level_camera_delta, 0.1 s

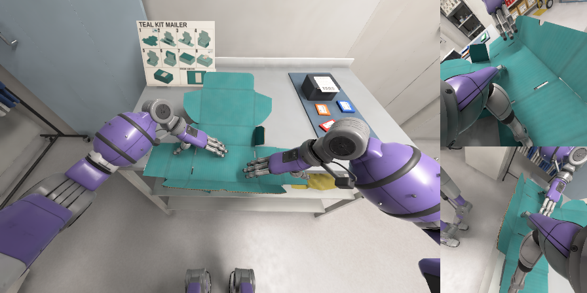R 184 459 198, 19 98 -5, -95 20 24, 96, tips -5 -27 112, 26 143 96, 5 155 101, -18 145 97. L -88 510 326, -8 100 1, -100 -8 3, 96, tips 18 33 113, 27 -144 96, 5 -156 99, -18 -145 97. Base. Head 0 54. Camera 1326, 0 81 58, 100 0 0

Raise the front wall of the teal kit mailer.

R506489494503497516500t499499499i500500500m500502498r500500500 L499508498499500503500t504498502i500499499m497513513r501500500 B500500500 E501500
